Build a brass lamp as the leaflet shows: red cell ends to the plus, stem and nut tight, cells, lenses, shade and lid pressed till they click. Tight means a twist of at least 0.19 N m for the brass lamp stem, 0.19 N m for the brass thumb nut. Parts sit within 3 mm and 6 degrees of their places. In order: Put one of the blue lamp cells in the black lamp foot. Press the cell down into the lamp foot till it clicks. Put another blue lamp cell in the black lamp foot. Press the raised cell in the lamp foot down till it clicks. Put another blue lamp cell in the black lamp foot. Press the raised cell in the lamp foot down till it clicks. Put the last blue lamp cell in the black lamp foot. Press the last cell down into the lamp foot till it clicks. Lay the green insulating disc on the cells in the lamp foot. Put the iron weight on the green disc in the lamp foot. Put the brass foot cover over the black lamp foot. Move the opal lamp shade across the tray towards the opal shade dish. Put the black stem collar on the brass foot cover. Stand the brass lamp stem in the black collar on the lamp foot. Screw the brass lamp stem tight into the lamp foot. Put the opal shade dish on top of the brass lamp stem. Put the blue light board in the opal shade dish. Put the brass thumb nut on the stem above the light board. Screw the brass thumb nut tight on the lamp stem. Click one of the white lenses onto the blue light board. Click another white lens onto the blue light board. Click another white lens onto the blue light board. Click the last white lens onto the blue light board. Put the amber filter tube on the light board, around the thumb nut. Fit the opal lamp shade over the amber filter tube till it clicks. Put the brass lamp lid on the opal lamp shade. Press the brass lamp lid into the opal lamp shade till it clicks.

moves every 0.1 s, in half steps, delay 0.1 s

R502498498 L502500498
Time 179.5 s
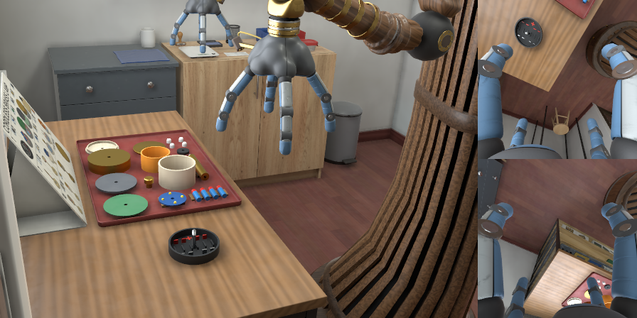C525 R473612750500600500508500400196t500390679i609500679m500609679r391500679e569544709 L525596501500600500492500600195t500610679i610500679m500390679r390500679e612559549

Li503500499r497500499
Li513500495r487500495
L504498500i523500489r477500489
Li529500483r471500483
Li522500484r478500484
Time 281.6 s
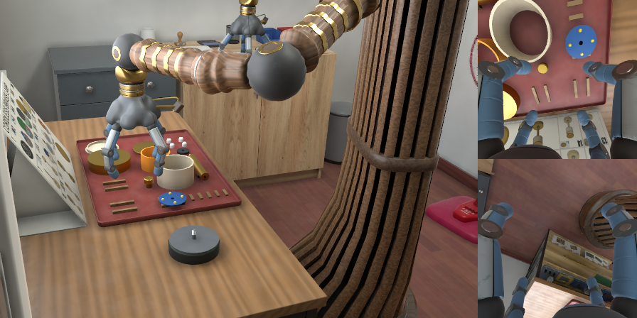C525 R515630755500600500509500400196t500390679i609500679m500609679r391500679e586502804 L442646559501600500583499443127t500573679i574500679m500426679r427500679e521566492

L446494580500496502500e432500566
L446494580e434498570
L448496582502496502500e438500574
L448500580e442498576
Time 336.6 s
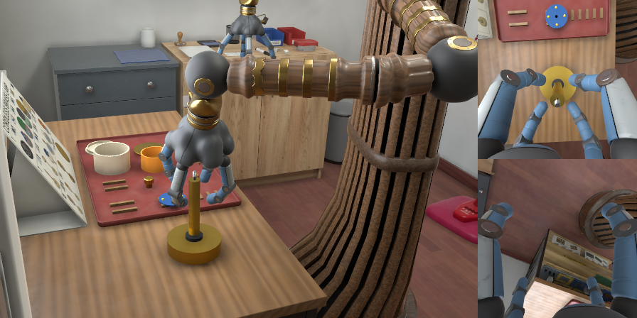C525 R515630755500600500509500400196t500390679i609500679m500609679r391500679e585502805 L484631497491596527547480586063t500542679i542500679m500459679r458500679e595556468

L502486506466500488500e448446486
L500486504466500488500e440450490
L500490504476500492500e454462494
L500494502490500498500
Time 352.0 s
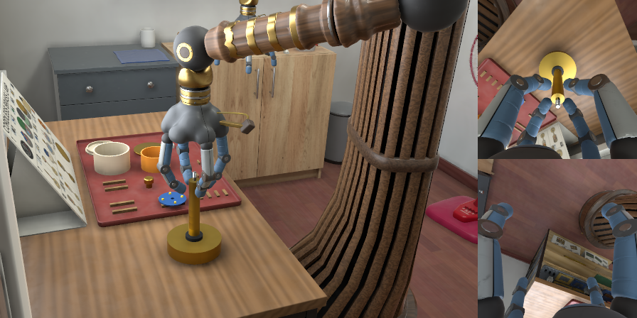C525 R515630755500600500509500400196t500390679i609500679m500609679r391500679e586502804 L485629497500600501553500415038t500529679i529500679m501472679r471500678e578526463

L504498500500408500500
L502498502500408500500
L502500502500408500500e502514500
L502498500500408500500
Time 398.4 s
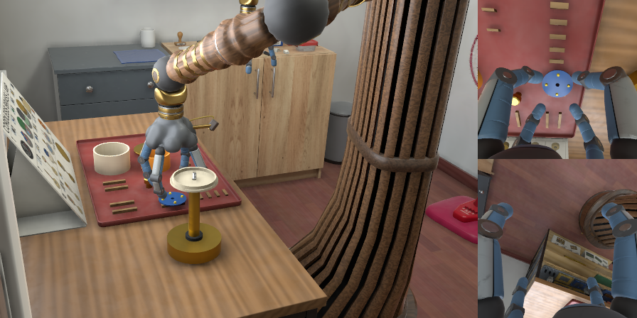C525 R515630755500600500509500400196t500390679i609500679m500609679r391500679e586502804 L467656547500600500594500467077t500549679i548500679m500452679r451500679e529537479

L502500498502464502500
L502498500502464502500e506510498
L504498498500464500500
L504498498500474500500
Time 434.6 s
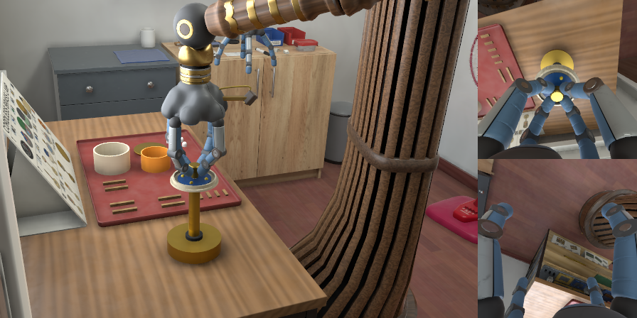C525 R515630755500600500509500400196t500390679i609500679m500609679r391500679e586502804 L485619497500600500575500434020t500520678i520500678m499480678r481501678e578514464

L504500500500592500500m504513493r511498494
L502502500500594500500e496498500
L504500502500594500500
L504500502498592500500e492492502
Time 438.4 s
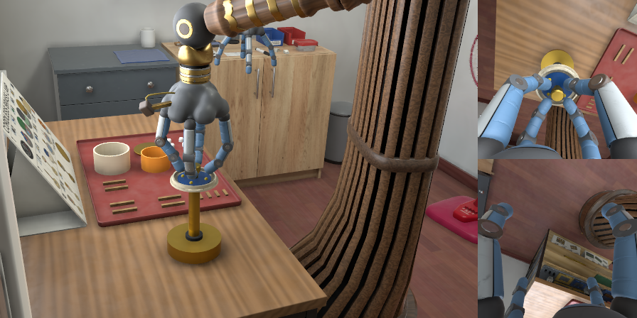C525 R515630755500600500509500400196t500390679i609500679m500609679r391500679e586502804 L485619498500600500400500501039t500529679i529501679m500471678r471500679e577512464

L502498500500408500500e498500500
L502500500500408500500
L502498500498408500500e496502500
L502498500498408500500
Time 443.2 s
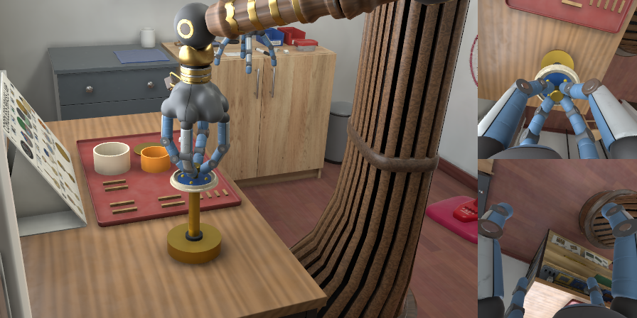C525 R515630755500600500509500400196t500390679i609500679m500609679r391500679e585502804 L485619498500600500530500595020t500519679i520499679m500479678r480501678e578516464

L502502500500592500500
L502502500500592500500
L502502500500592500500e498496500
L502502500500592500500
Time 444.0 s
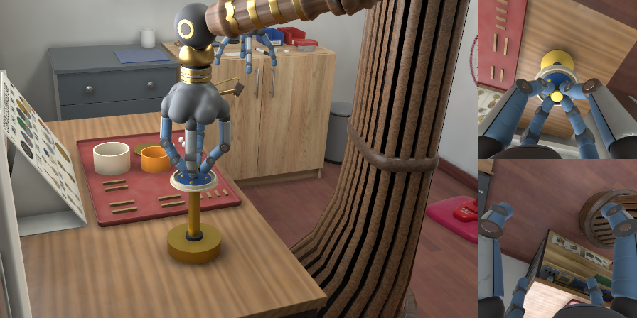C525 R515630755500600500509500400196t500390679i609500679m500609679r391500679e585502804 L485619497500600500599500483020t500519679i520499678m499479678r480501678e578514464

L502502502498592500500e496496500
L502502502500592500500
L502502502500592500500e492498502
L502502502500592500500
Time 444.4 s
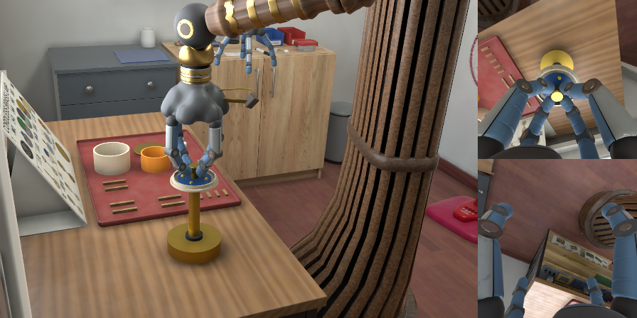C525 R515630755500600500509500400196t500390679i609500679m500609679r391500679e585502804 L485619497500600500563500423020t500519679i520500678m500480678r480500679e577513464

L502502502500592500500e498498500
L502502502500592500500
L502502502500594500500e498496500
L504502502500594500500
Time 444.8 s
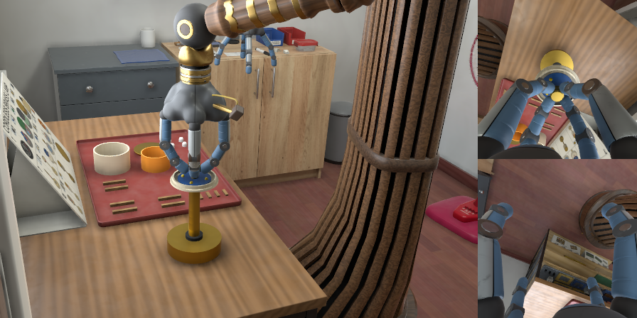C525 R515630755500600500509500400196t500390679i609500679m500609679r391500679e586502804 L484619497500600500497500400020t500519679i520500678m500480678r480500679e577513464

L504502502500592500500
L502502500500592500500e496500500
L502502500500592500500
L504502502500592500500e492498502
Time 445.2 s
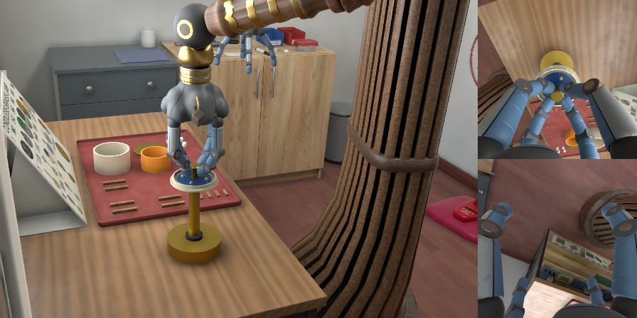C525 R515630755500600500509500400196t500390679i609500679m500609679r391500679e586502804 L484619498500600500432500427020t500519679i520500678m500480678r480500678e577512464

L504502502500592500500
L502502500500592500500e498500500
L504502500500592500500
L504502500500572500500
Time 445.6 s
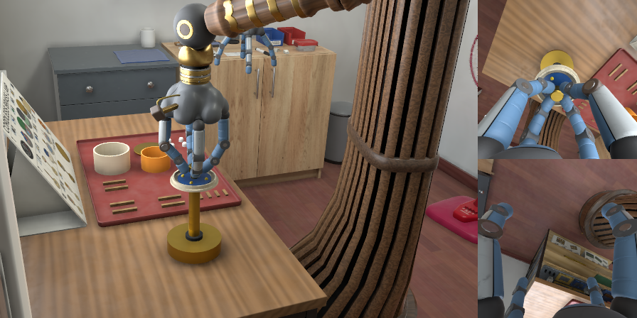C525 R515630755500600500509500400196t500390679i609500679m500609679r391500679e585502804 L484619498500600500401500490020t500519679i520500678m500480678r481500678e576512464

L502502500500534500500
hold
hold
L502498500500500500500
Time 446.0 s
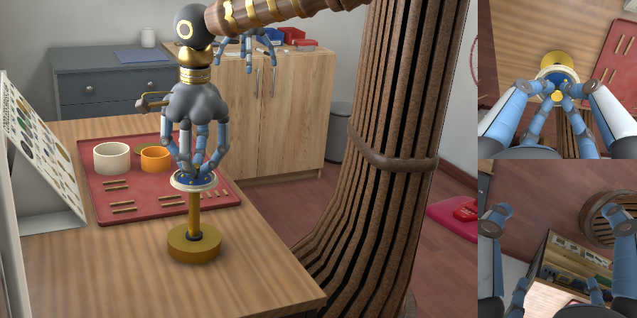C525 R515630755500600500509500400196t500390679i609500679m500609679r391500679e586502804 L484619498500600500403500523020t500519679i520500678m500480678r481500678e577512464

hold
L502500500m502514492r513500493
hold
Lt500492496i488501494m502512494r511500494
Lt500496499i495501498m501505498r505500498
L504500500500498500500t500501500i501500500m500499500r499500500
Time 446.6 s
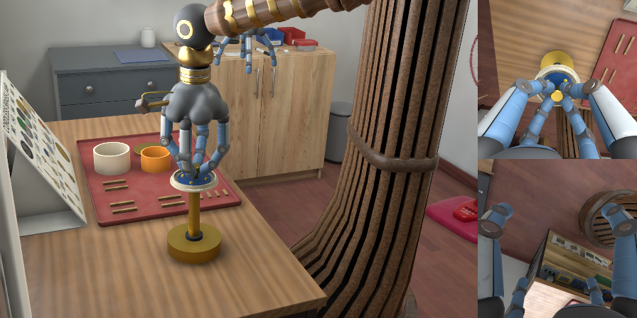C525 R515630755500600500509500400196t500390679i609500679m500609679r391500679e586502804 L484619498500600500403500523020t500519679i520500678m500479678r480500678e577512464

Lm500499500
Lt500502499i501500499m500498499r498500499
Li502500500m500498500r498500500
L502500500t500505500i504500500m500495500r495500500
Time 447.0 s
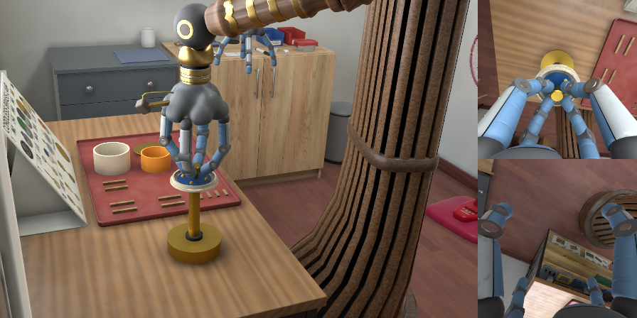C525 R515630755500600500509500400196t500390679i609500679m500609679r391500679e586502804 L485619498500600500402500522025t500522679i523500678m500478678r478500678e577512464

Lt500509500i508500500m500493500r492500500
Lt500507500i506500500m500495500
Lm500497501
hold
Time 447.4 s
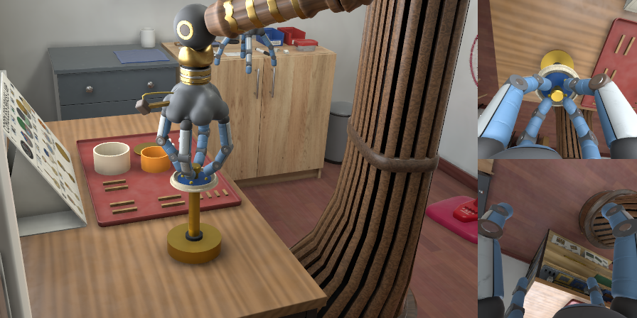C525 R515630755500600500509500400196t500390679i609500679m500609679r391500679e586502804 L485619498500600500402500522039t500530679i529500678m500471678r471500678e577512464

hold
L502496500500498500500
L502496500500468500500
L502498500500430500500e498500500
L502500500500412500500
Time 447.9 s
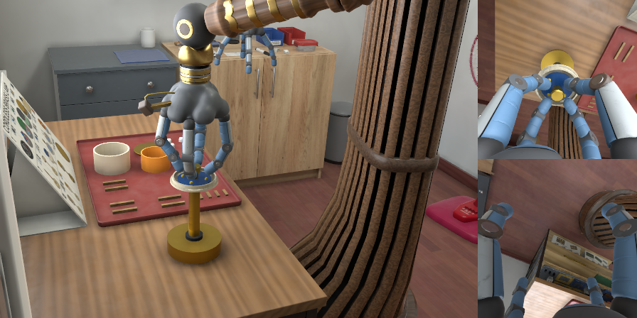C525 R515630755500600500509500400196t500390679i609500679m500609679r391500679e586502804 L485619498500600500400500504040t500530679i530500679m500471679r470500678e577512464

L502498500500408500500e498502500
L502498500500406500500
L502498500500408500500e498500500
L502500500500408500500
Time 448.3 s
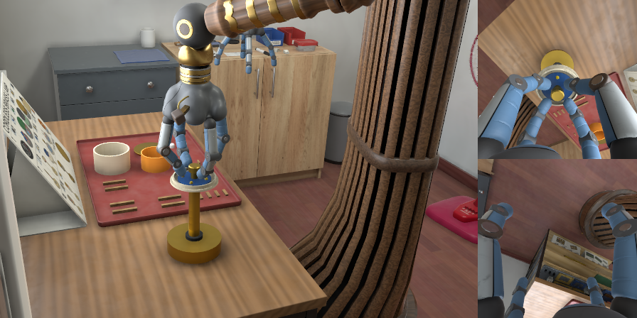C525 R515630755500600500509500400196t500390679i609500679m500609679r391500679e586502804 L485619498500600500422500438040t500530679i530500679m500471679r470500678e577513464

L502500500500408500500e496504500
L502498500500408500500
L502498500500408500500e498500500
L504500502500408500500
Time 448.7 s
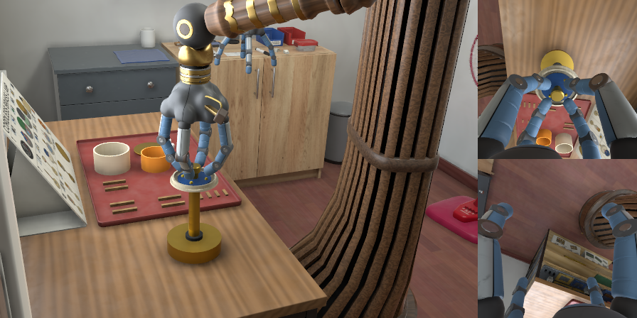C525 R515630755500600500509500400196t500390679i609500679m500609679r391500679e586502804 L485619497500600500482500402040t500530679i530500679m500471679r470500678e577513464

L502498502500408500500e498502500
L502498500500408500500
L502498500500408500500e498500500
L502498500500408500500
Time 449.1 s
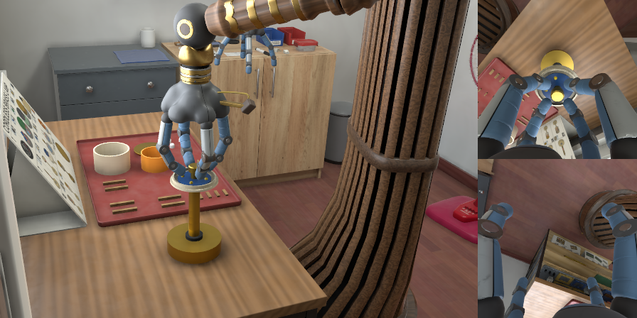C525 R515630755500600500509500400196t500390679i609500679m500609679r391500679e586502804 L485619497500600500551500414040t500530679i530500679m500471679r470500678e578514464

L502498502500408500500
L502500502500406500500e502504498
L502500500500408500500
L502498500500408500500e498500500
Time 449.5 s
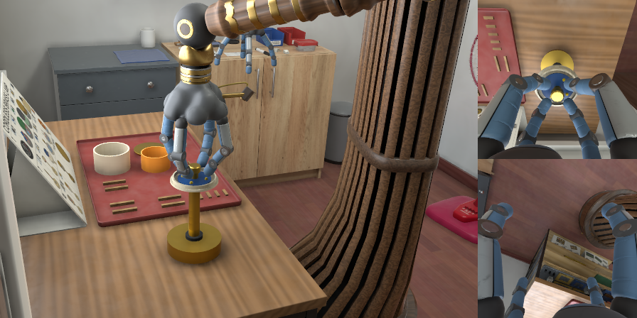C525 R515630755500600500509500400196t500390679i609500679m500609679r391500679e586502804 L485619498500600500595500469040t500530679i530500679m500471679r470500678e578515464

L502498500500408502500
L502498502500408502500
L502498502500408500500e496502500
L502498500500408500500
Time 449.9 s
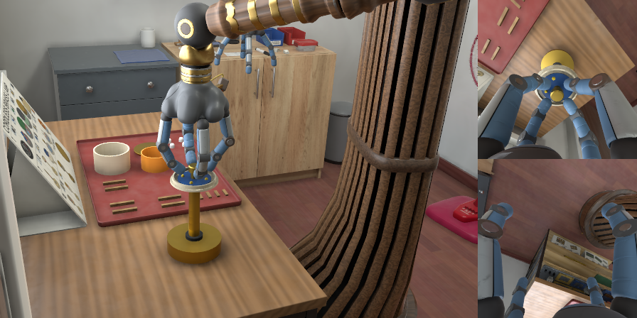C525 R515630755500600500509500400196t500390679i609500679m500609679r391500679e586502804 L485619498500600500592500539040t500530679i530500679m500471679r470500678e578516464

L502498500500408500500e498502500
L502500500502408500500
L502500500500408502500e504506498
L502498500500408502500
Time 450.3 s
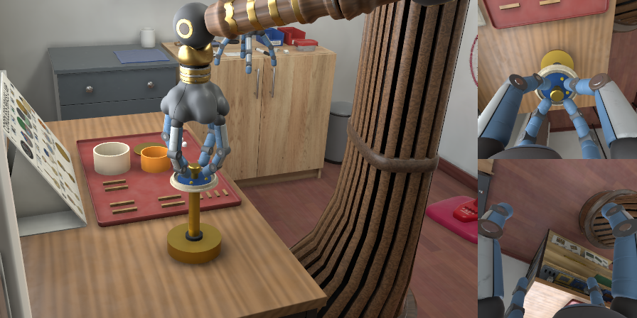C525 R515630755500600500509500400196t500390679i609500679m500609679r391500679e586502804 L485619498500600500544500590040t500530679i530500679m500471679r470500678e578516464

L502498500500408500500e498506500
L502500502500408500500
L502498502500408500500e498502500
L502498500500408500500
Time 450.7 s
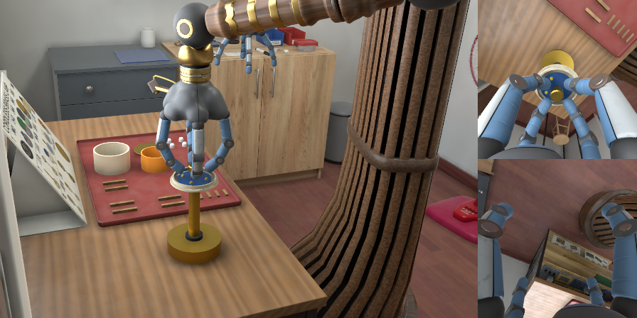C525 R515630755500600500509500400196t500390679i609500679m500609679r391500679e586502804 L485619498500600500474500597040t500530679i530500679m500471679r470500678e578518463

L502498500500408500500e498504500
L502500500500422502500t500496500i496500500m500505499r503500500
L502498500500458502500t500490500i491500500m500511499r509500500
Lt500488500i488500500m500512500r511500500
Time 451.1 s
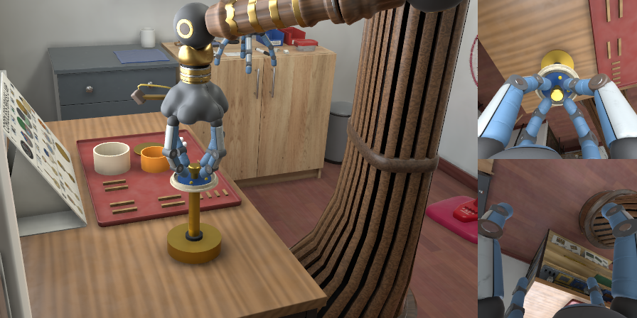C525 R515630755500600500509500400196t500390679i609500679m500609679r391500679e586502804 L485619498500600500423500564035t500528679i528500679m500473679r472500678e579519463

Lt500495500i492500500m500503500
Lt500498498i496500497m500504497r503500498
Lt500495496i491500494m500510494r506500495
Lt500491495i487500492m500514492r511499493
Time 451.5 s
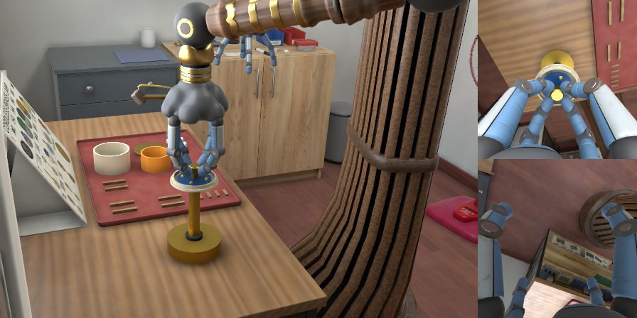C525 R515630755500600500509500400196t500390679i609500679m500609679r391500679e586502804 L485618498500600500422500563023t500521679i522500679m500479678r479500678e579519463

Lr510499494
hold
Lt500493496r509500495
L502498500500514500500
L502500500500552500500t500494497i490499495m500510495r507500497e496494500
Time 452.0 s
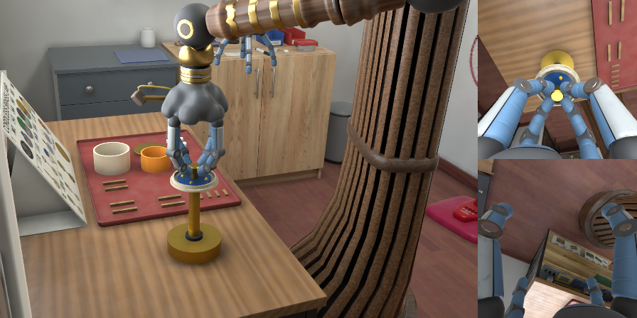C525 R515630755500600500509500400196t500390679i609500679m500609679r391500679e586502804 L485619498500600500423500564021t500520678i521500678m500480678r480501677e579519463

L502500502500582500500t500493496i489500494m501511494r508499496
L502500502500592500500m502512494r509498495e496494500
L504502502500592500500
L504502502500592500500i489501494m502513493e492494502
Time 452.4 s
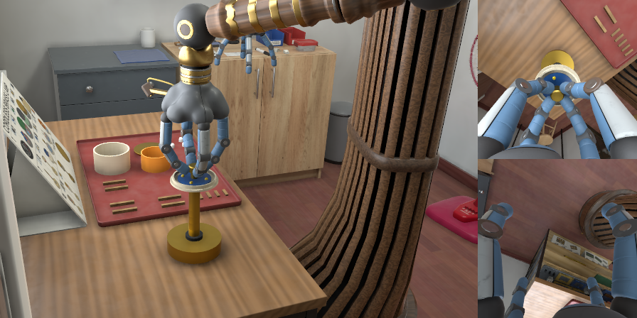C525 R515630755500600500509500400196t500390679i609500679m500609679r391500679e586502804 L485619498500600500474500596020t500520677i520499678m499480678r480501677e579518463

L504502502500592500500
L504502500500592500500
L504502500500594500500e492494502
L504502502500594500500
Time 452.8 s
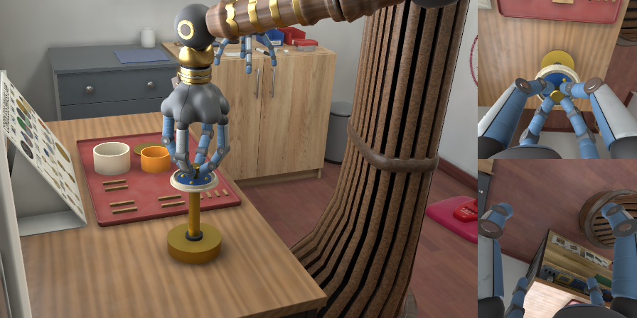C525 R515630755500600500509500400196t500390679i609500679m500609679r391500679e586502804 L485619498500600500543500590020t500520677i520499677m499480678r480501677e579517463

L504500502500592500500
L502500500500592500500e496498500
L502502500500592500500
L504502500498592500500e492492502
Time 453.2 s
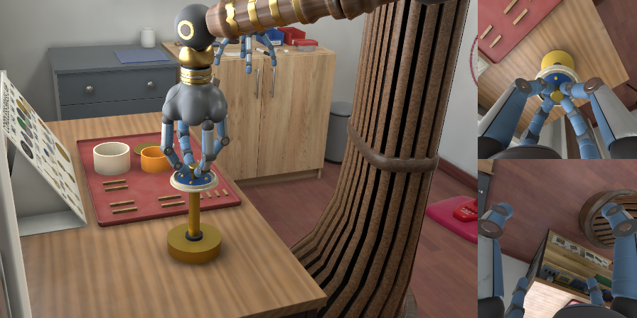C525 R515630755500600500509500400196t500390679i609500679m500609679r391500679e586502804 L485619498500600500592500539020t500520677i520499677m499480678r480501677e578516464

L504500500498592500500
L502500500500594498500i489502495m503513494r509498496
L502502500500594498500e494496500
L504502500500592500500
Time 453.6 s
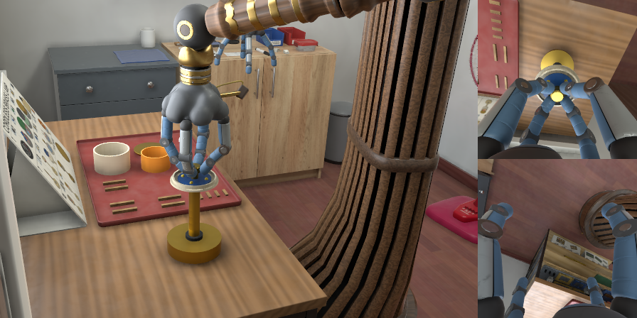C525 R515630755500600500509500400196t500390679i609500679m500609679r391500679e586502804 L485619498500600500595500469020t500520677i520500677m499480678r480501677e578515464

L504502500500592500500e498496500
L504502500500592500500
L502502500498592500500e496498500
L502502500498592500500
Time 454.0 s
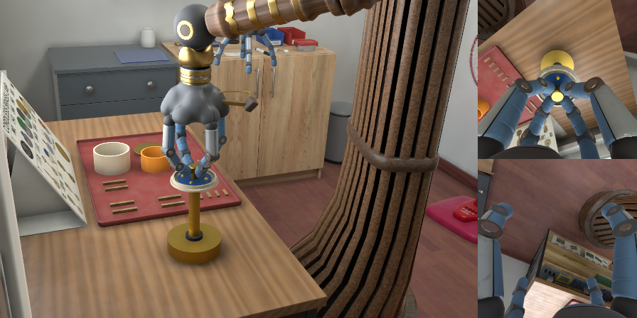C525 R515630755500600500509500400196t500390679i609500679m500609679r391500679e586502804 L485619498500600500551500414020t500520677i520500678m500480678r480501677e578514464

L502502500500592500500e492492502
L502502500500592500500
L502502500500592500500
L502502500500594500500e498498500
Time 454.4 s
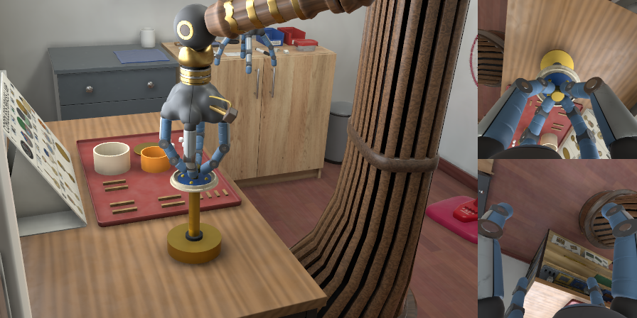C525 R515630755500600500509500400196t500390679i609500679m500609679r391500679e585502804 L485619498500600500482500402020t500520677i520500678m500480678r480501677e577513464

L502502500500594500500
L502502500498592500500
L502502500498592500500e496496500
L502502500500592500500
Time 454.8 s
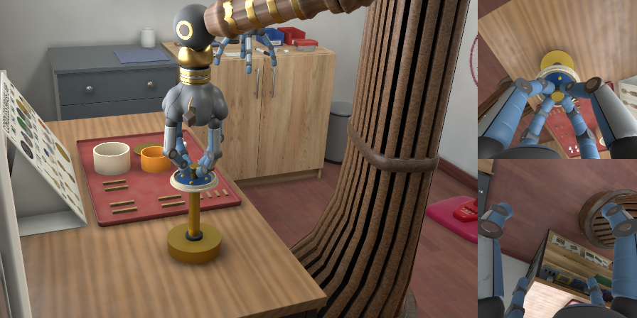C525 R515630755500600500509500400196t500390679i609500679m500609679r391500679e585502804 L485619498500600500422500438020t500520677i520500678m500480678r480501677e577513464

L502502500500592500500e498498500
L502502500500592500500
L502502500500590500500e498498500
L502502500500560500500i489502493m503513492r508497496
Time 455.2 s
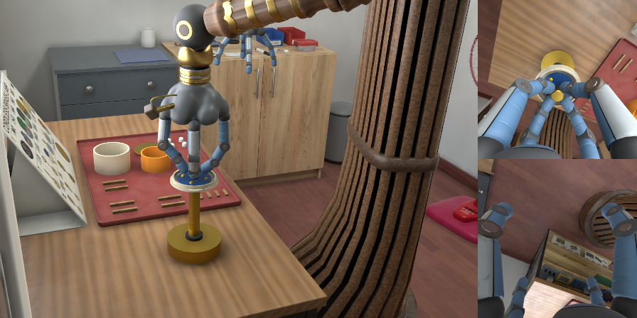C525 R515630755500600500509500400196t500390679i609500679m500609679r391500679e585502804 L485619498500600500400500504020t500520677i520500678m500480678r480501677e576512464

L502502500500524500500
hold
L502500500
Lt500494497i490501495m502511494r506499497
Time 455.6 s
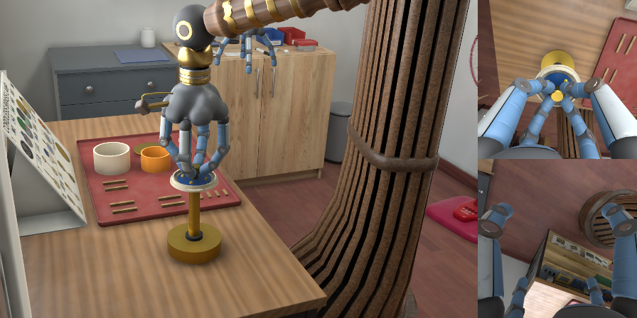C525 R515630755500600500509500400196t500390679i609500679m500609679r391500679e585502804 L485619498500600500403500523020t500520677i521501677m501480677r480500677e576512464

Lt500497499i496500498m501505498r503500499
L502498500t500501500i501500500m500499500r499500500
Lt500501500i501500500
Lt500502500i501500500m500499500r498500500
Lt500502500i502500500m500498500r498500500
Lt500505500i504500500m500495500r495500500
Lt500505500i505500500m500494500r494500500
Lt500505501i505500501m500495501r495500501
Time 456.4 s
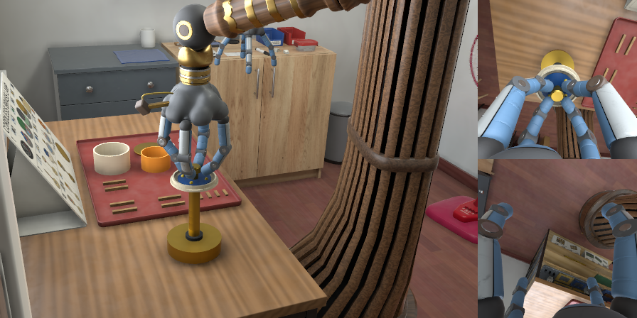C525 R515630755500600500509500400196t500390679i609500679m500609679r391500679e585502804 L485619498500600500403500523030t500525678i525501678m501475678r476500677e576512464

Lm499496501r496500502
Li502499501
hold
L502498500500496502500t500501500
L502496500500468502500
